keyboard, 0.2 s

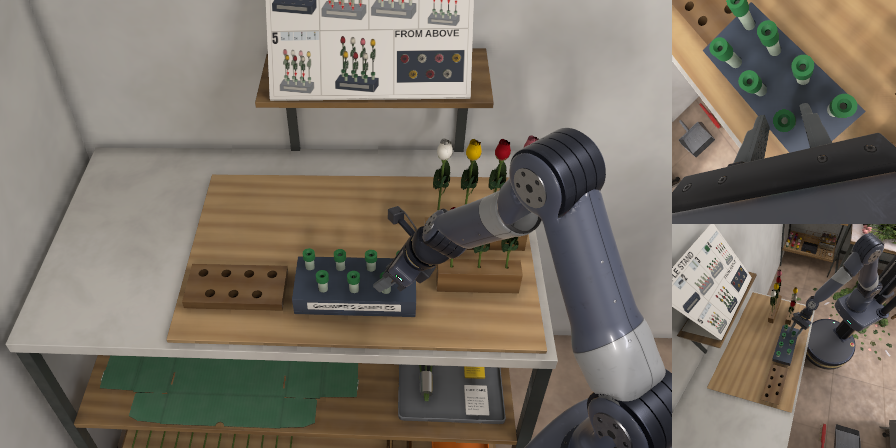R 47 1109 919, -46 84 28, 52 0 85, 42. Base. Camera 2014, -3 72 69, 100 5 0

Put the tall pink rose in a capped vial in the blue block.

> a1 r6
